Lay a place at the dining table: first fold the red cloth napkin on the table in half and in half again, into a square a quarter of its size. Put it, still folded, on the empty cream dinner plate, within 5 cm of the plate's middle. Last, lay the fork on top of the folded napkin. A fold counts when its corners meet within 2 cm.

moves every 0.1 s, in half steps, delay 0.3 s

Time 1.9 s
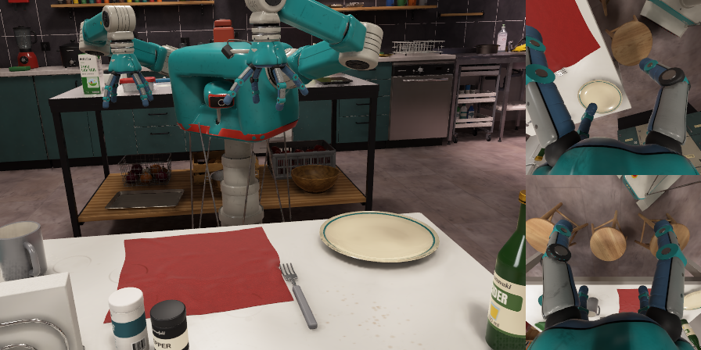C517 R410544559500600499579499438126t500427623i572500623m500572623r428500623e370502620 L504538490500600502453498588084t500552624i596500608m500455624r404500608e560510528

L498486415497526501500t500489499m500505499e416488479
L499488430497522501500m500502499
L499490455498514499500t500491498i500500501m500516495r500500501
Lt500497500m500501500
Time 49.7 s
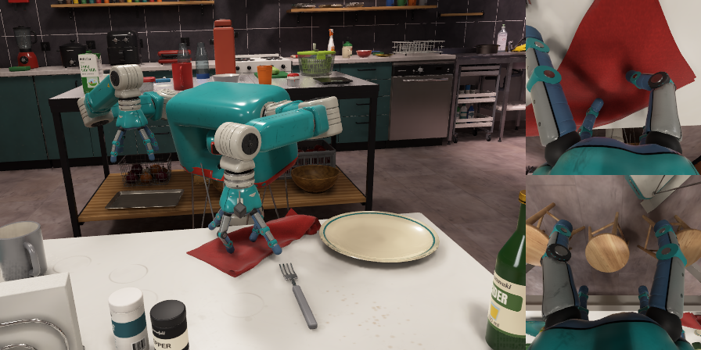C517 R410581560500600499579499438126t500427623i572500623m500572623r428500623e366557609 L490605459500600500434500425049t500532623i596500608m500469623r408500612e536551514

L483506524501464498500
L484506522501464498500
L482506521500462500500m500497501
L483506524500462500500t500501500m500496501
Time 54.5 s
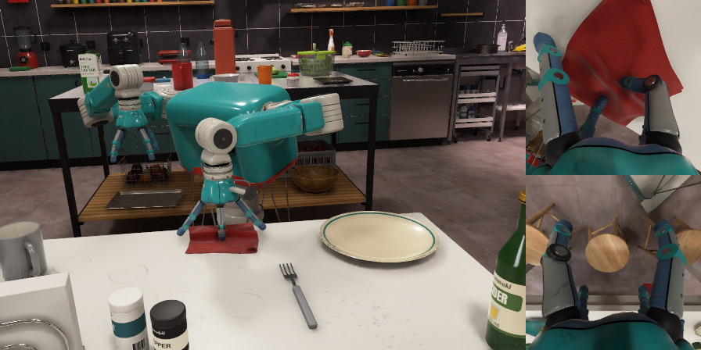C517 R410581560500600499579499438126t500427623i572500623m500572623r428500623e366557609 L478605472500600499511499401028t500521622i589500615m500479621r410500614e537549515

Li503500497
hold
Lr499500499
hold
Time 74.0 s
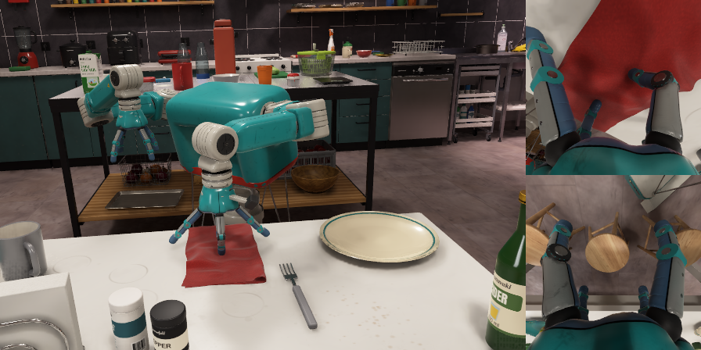C517 R410581560500600499579499438126t500427623i572500623m500572623r428500623e366557609 L479605460499600500515500401058t500535623i595500610m500464623r404500608e528551513

Lt500504500m500496501
Lt500505500m500495501
hold
Lt500504500m500494501
Lt500503501
Lt500502501
Lm500493502
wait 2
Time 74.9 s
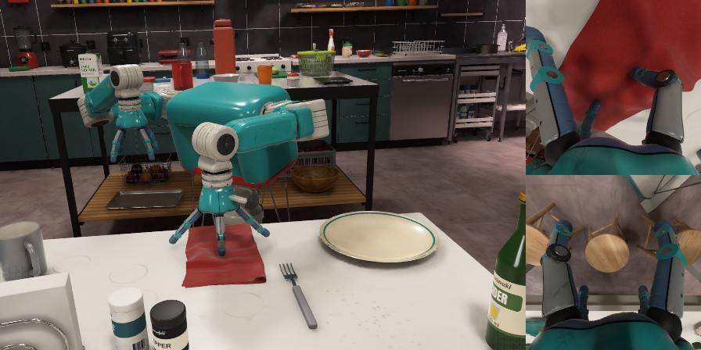C517 R410581560500600499579499438126t500427623i572500623m500572623r428500623e366557609 L479605460499600500515500401062t500539623i595500609m500463623r404500608e528551512

Lt500496500i501500499m500503501
L501506503t500495500m500505500
Lt500495500m500505500
Lt500495500m500505500
Lt500495500m500505500
Lt500495500m500505500
Lt500495500m500505500
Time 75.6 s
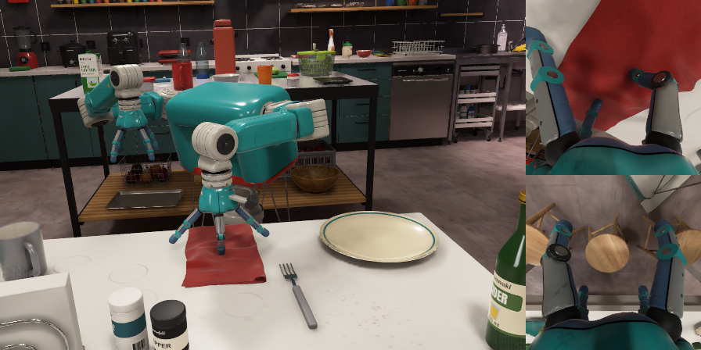C517 R410581560500600499579499438126t500427623i572500623m500572623r428500623e366557609 L478605460499600500515500401054t500535623i595500610m500467623r404500608e528551512

L502506501t500495500m500504500
Lt500496500m500504500
Lt500496500m500504500
Lt500496500
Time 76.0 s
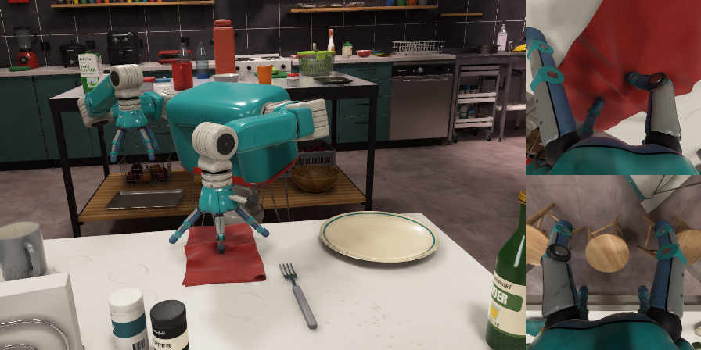C517 R410581560500600499579499438126t500427623i572500623m500572623r428500623e366557609 L478605460499600500515500401042t500528623i595500610m500472623r404500608e528551513

L502508501t500496501m500504501
Lt500497501
L501506503t500496501m500504501
Lt500496500m500504500
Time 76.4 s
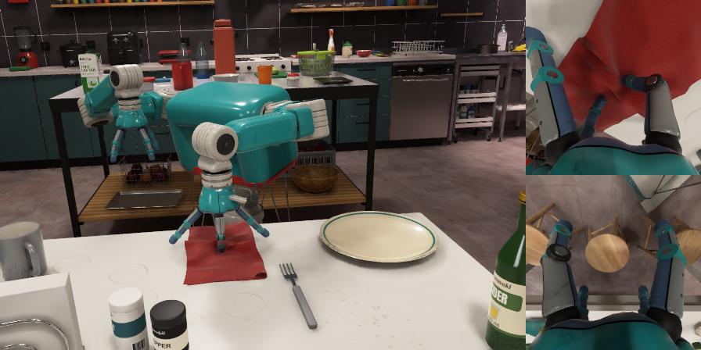C517 R410581560500600499579499438126t500427623i572500623m500572623r428500623e366557609 L478605460499600500515500401034t500523622i595500610m500476622r404500608e528551513

L502508501t500495500m500505500
Lt500496500m500504500
Lt500496501m500504501
L501506503t500497501m500503501
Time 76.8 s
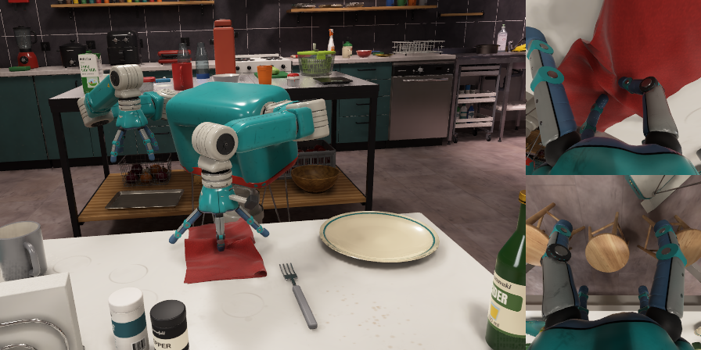C517 R410581560500600499579499438126t500427623i572500623m500572623r428500623e366557609 L478605460499600500515500401024t500518623i595500610m500481623r404500608e528551513

Lt500497501m500504501
Lt500496500m500505500
Lt500496500m500505500
L502506501t500496500m500505500
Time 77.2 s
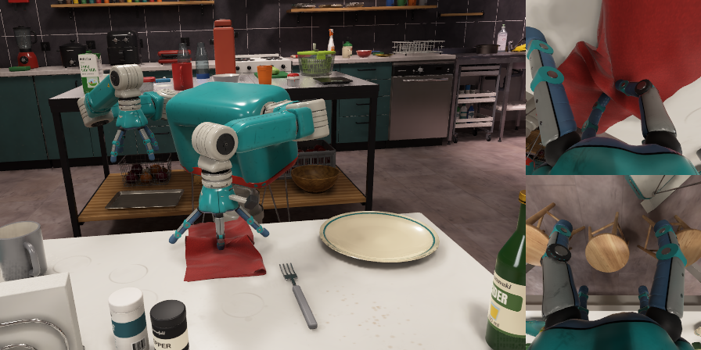C517 R410581560500600499579499438126t500427623i572500623m500572623r428500623e366557609 L478605460499600500515500401013t500512623i595500610m500486623r404500608e528551513

Lt500496500m500504500
Lt500496500m500504500
Lt500496500m500504500
L502508501t500496498m500507497
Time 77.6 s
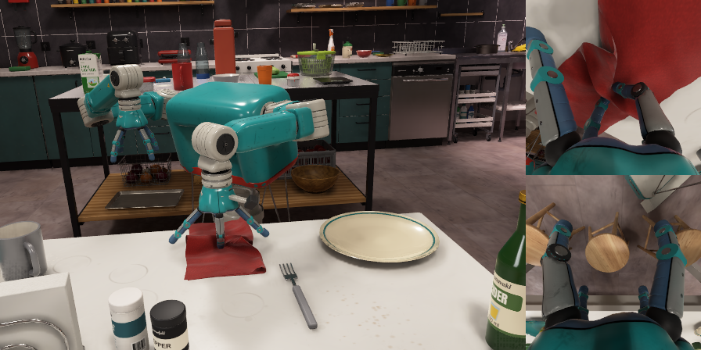C517 R410581560500600499579499438126t500427623i572500623m500572623r428500623e366557609 L478605460499600500515500401002t500507623i595500610m500491623r404500608e528551512

L502508501t500482488i499500500m500525482r503500503
Lt500472476i497500502m500538463r505500504
Lt500468471i495500504m500541455r505500504
Li495500503r505500504
L502506501i497500502r505500504
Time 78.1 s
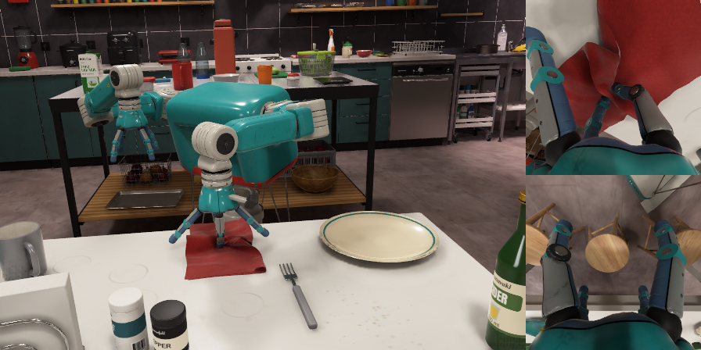C517 R410581560500600499579499438126t500427623i572500623m500572623r428500623e366557609 L478605460499600500515500401000t500506623i594500611m500493623r404500609e528551512

Li498500501r505500504
Lr506500504
Lr505500503
L503490499500500500500i503500498
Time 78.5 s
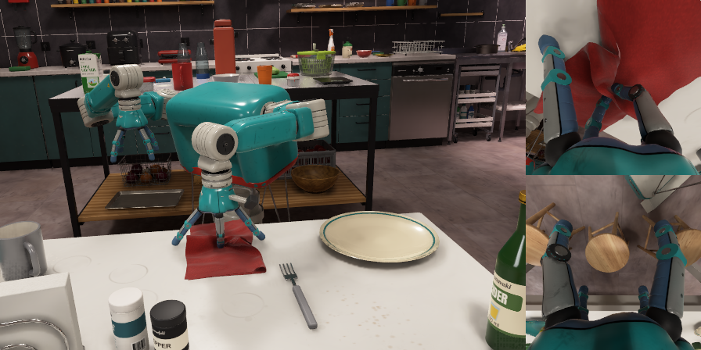C517 R410581560500600499579499438126t500427623i572500623m500572623r428500623e366557609 L478605460499600500515500401000t500505623i585500618m500493623r410500614e528551512

L503476497496500499500i503500498r504500502
L504456495494500498500r505500503
L505436493494500498500
L505424487492500499500r504500502
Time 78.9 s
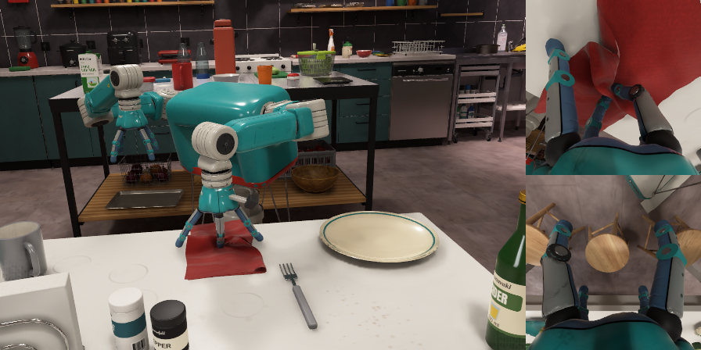C517 R410581560500600499579499438126t500427623i572500623m500572623r428500623e366558609 L479605459500600500515500401000t500505623i581500620m500493623r416500618e528551513

L507418481490500499500r502500501
L510418476488500498500
L511422468484500497500r501500500
L513432464484500497500
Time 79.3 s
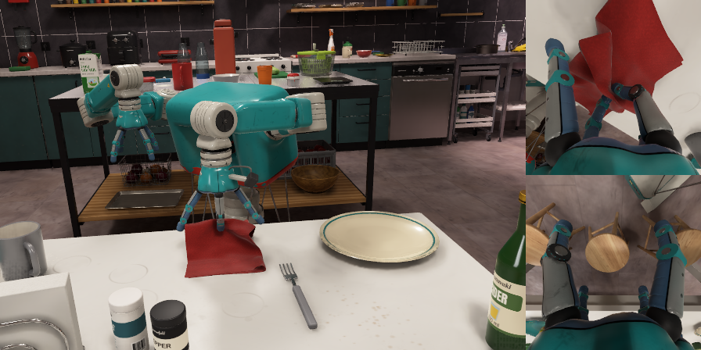C517 R410581559500600499579500438126t500427623i572500623m500572623r428500623e366557609 L479592457501600495515495401000t500505623i582500620m500493622r421500621e527546513

L512446466486500497500m500540456r501500500
L510458472486500497500r502500501
L508468477488500498500
L505476485
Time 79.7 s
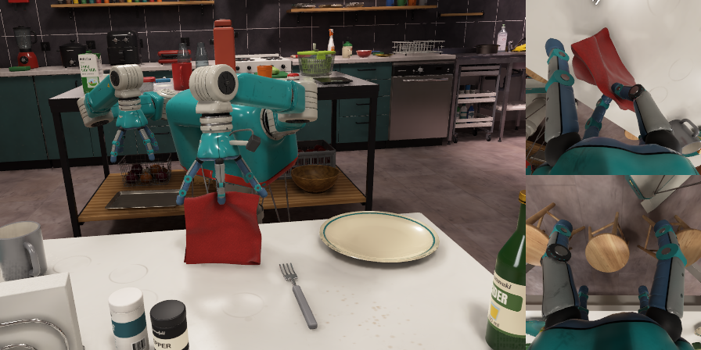C517 R410581560500600499579500438126t500427623i572500623m500572623r428500623e366557609 L481576449503599484515484402000t500506623i582500620m500493622r423500621e522540515

L503488492
L503496499498500499500
hold
L501496503
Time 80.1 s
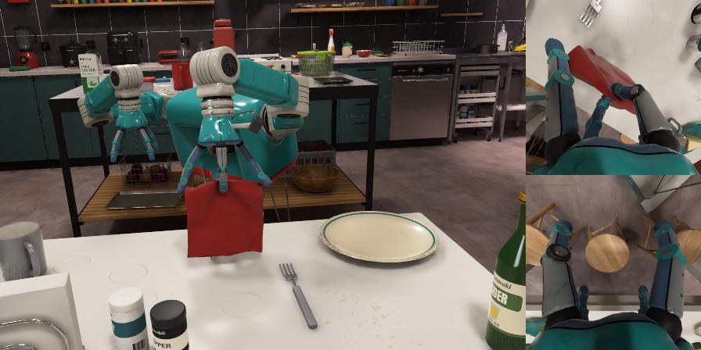C517 R410581560500600499579500438126t500427623i572500623m500572623r428500623e366557609 L483569444504597477514477404000t500506623i582500620m500493622r425500622e517538515

hold
hold
hold
hold
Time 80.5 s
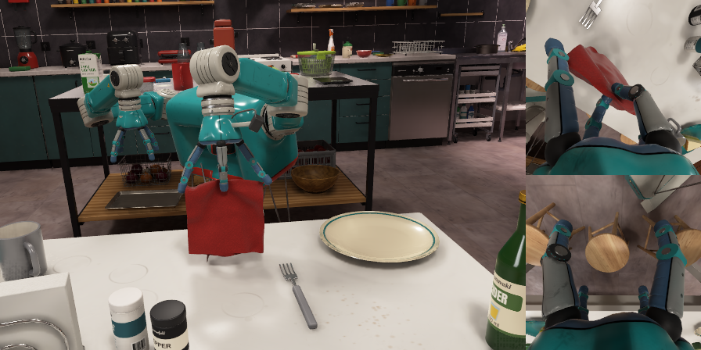C517 R410581560500600499579499438126t500427623i572500623m500572623r428500623e366557609 L483568443504597476514476404000t500506623i582500620m500493622r425500622e517537515

hold
hold
L500510513
L496526528497500501500
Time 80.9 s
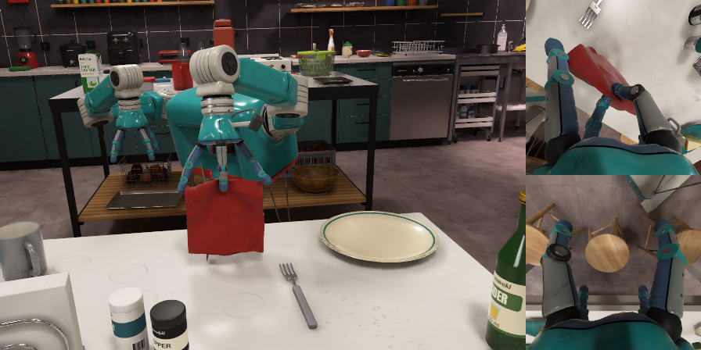C517 R410581559500600499579499438126t500427623i572500623m500572623r428500623e366557609 L483568443504597476514476404000t500506623i582500619m500493622r425500622e517537515

L497538539496500501500
L494544549496500501500
L492546552
L492548554496500499500
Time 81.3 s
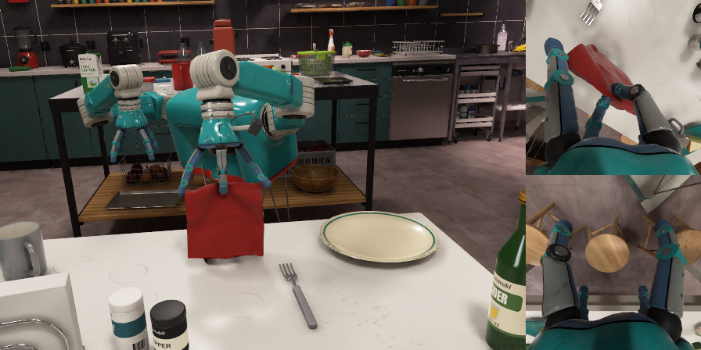C517 R410581559500600499579499438126t500427623i572500623m500572623r428500623e366557609 L483571446504597475514475404000t500506623i582500619m500493622r425500622e523539515

L491548556494500498500
L493546557496500501500
L493544557496500501500
L492544554494500498500
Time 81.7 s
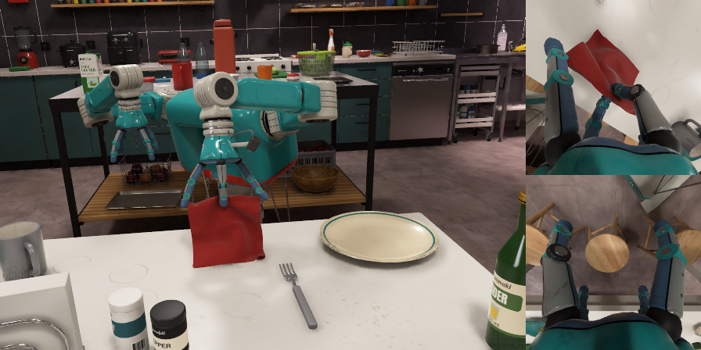C517 R410581559500600499579499438126t500427623i572500623m500572623r428500623e366557609 L481582458504596472514472405000t500506623i582500619m500493622r425500622e535542516

L492538548496500499500e515500505
L494532542496500501500
L496524535
L497518527498500499500
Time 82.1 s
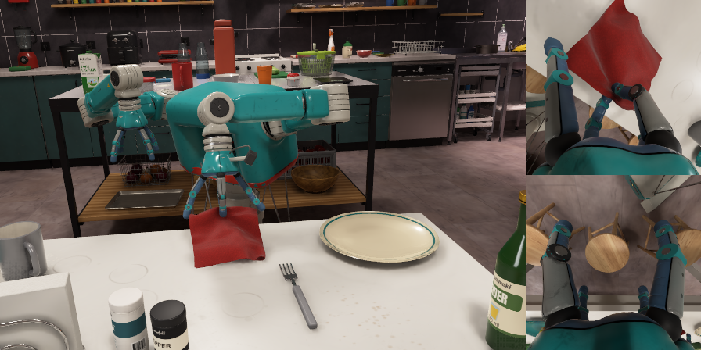C517 R410581560500600499579499438126t500427623i572500623m500572623r428500623e366557609 L479593470505595468514468406000t500506623i582500619m500494622r425500622e542544518

L497508514
hold
L501498503
hold
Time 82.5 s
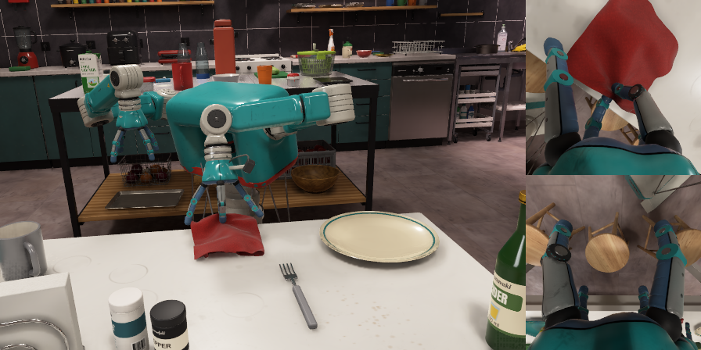C517 R410581559500600499579500438126t500427623i572500623m500572623r428500623e366557609 L478600478505594466514466407000t500506623i583500619m500494622r425500622e544544518

L504496501
L516498503496498499500
L530500506492498499500
L540500508490498499500
L546500508490498499500
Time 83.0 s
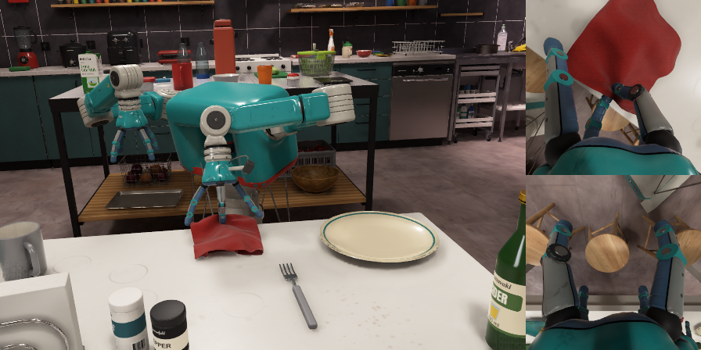C517 R410581559500600499579499438126t500427623i572500623m500572623r428500623e366557609 L478600478505594466514466407000t500506623i583500619m500494622r425500622e544544518

L548502508490496499500
L545502509491496497500
L538500507491498497500
L530500506492498497500
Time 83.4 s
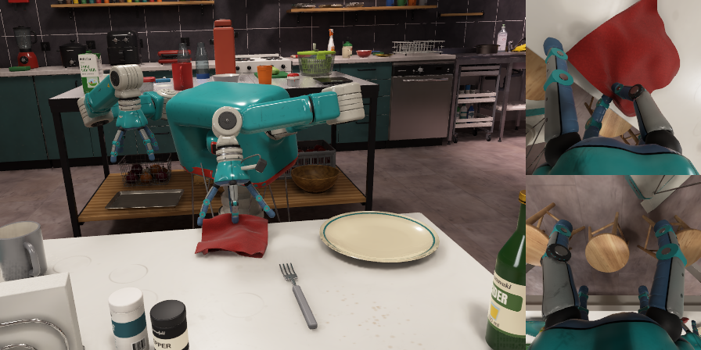C517 R410581559500600499579499438126t500427623i572500623m500572623r428500623e366557609 L486600479506591460515459410000t500506623i583500619m500494622r425500622e552544522

L520498505
hold
hold
hold
